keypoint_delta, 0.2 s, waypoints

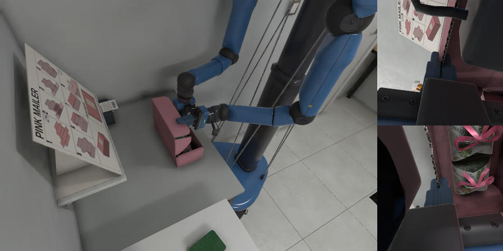R 36 798 759, 0 100 0, -89 0 -46, 3. L 16 678 618, -88 -13 -46, -11 99 -6, 7. Base. Camera 875, 6 75 66, 100 -8 0

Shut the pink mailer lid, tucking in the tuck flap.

R500500500496500498504500502 L501477499501527501495540498 B500500500
